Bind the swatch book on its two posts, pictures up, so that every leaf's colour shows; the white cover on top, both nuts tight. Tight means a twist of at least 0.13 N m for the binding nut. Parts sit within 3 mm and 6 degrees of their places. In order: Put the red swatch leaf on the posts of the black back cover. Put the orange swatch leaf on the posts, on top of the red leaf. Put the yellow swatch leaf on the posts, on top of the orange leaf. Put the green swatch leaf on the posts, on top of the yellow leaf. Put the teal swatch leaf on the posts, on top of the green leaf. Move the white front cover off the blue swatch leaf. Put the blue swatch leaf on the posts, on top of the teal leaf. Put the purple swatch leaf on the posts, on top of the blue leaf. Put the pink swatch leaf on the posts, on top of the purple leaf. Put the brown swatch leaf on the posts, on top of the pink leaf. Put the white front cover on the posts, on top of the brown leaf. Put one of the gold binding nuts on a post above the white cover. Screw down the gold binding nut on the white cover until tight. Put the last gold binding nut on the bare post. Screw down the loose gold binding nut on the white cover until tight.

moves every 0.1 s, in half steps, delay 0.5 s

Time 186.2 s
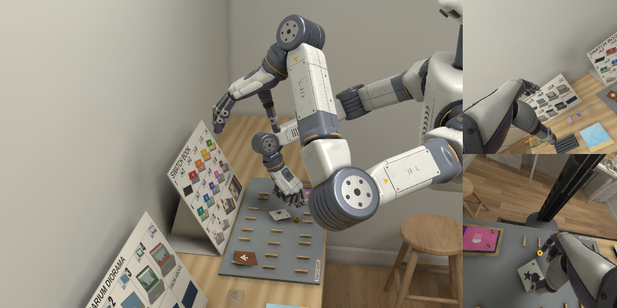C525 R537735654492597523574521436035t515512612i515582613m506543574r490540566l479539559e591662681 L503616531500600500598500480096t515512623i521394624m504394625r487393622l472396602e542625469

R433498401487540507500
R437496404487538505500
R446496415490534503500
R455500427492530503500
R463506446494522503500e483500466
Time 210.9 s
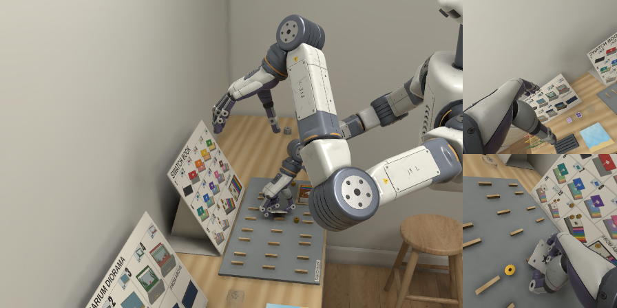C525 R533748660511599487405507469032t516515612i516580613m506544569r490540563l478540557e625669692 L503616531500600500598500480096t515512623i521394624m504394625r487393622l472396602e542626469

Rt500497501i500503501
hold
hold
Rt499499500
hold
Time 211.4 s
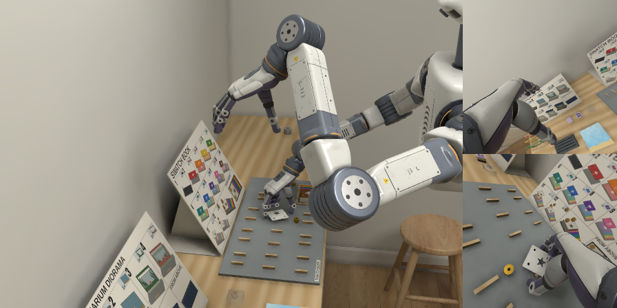C525 R533747661505599486405500469051t516501624i515592625m506543574r490540566l478539559e627669693 L503616531500600500598500480096t515512623i521394624m504394625r487393622l472396602e542626469

hold
R500492500
R498484498t500504500i500495499
R494484501501500494500t501509496i500489489
R492490503503500488500t500511490i500490490
R489496505505502484500t501508497i500497500m500500499r500500499
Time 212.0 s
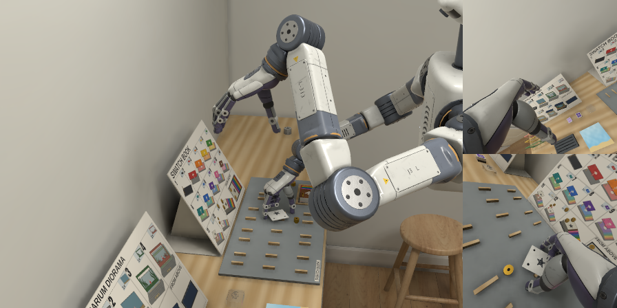C525 R533747661505599486405500469055t515499624i515594625m506543574r490540566l478539559e627669693 L503616531500600500598500480096t515512623i521394624m504394625r487393622l472396602e542626469

R489502505505502484500t500498500i500501499m499500500r499500500
R492510503503502488500t500500497i500499497
R496518502t499501497i500499499
R502524502t499507497i500497501m501500498r500501498l501500499
R502522500t500501498i500501500m501500500r500501500l501500500
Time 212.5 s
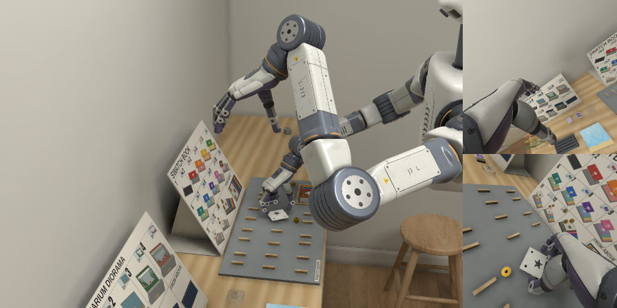C525 R532744662511599487405506469038t515510618i515584618m506544574r490540566l478539559e624668693 L503616531500600500598500480096t515512623i521394624m504394625r487393622l472396602e542626469

R502516498t500502500i500497498
R502514498t501504500i501495497m500500498r500500498l500500498
Rt501507501i501492498m500500497
R502512498t501504501i501497499m500500497r500500497l501500497
Rt500507500i500497499m500500497r500500497l501501498
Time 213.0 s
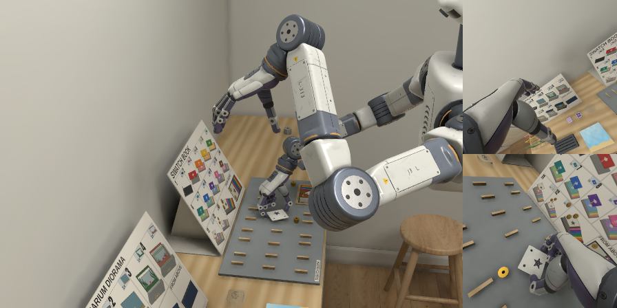C525 R531748662516598488405512470035t515512616i515582618m506544573r490540565l479540559e621670691 L503616531500600500598500480096t515512623i521394624m504394625r487393622l472396602e542626469

Rm500500497l501501498
Rt501508499i500497498m500500497r500500497l500500498
Rm500500497l500500498
Rt501508499m500500497r500501497l500500498
Ri500498499m500500497r500501497l500501498
Rt500508499m500500497l500501498
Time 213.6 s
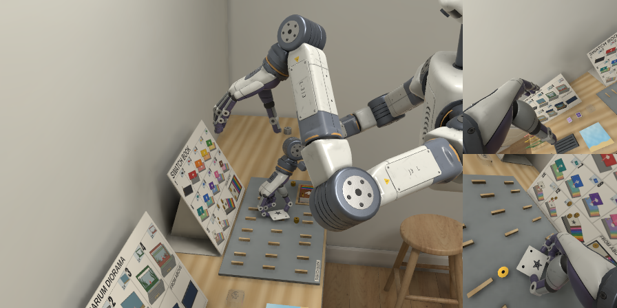C525 R531748662516598489405513470033t515511615i516576615m506544570r490540562l479540556e621670690 L504616531500600500598500480096t515512623i521394624m504394625r487393622l472396602e542626469

R500504498i500497499m500501498r500501498l500501498
R500496498t500508499
R498484498t501508499i501497499m500501499r500501499
R498470498i501496498r500502499
R500462500
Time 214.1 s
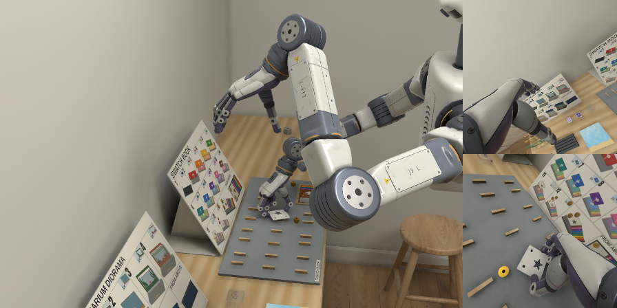C525 R531748662516598489405513470033t515511614i516576613m507544565r490541558l478541553e621670690 L504616531500600500598500480096t515512623i521394624m504394625r487393622l472396602e542626469

R502466500
R502474500t500507498
R498484500
R498490500
R498496500
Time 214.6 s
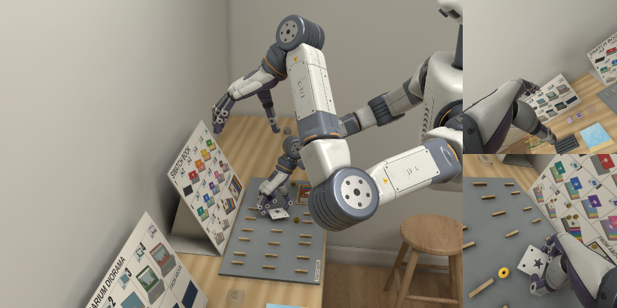C525 R531745662516598489405512470033t515513614i516577613m506545563r490543556l478542551e622668692 L503616531500600500598500480096t515512623i521394624m504394625r487393622l472396602e542626469

hold
hold
R504490502
R507480509500504500500
R525478528502512500500
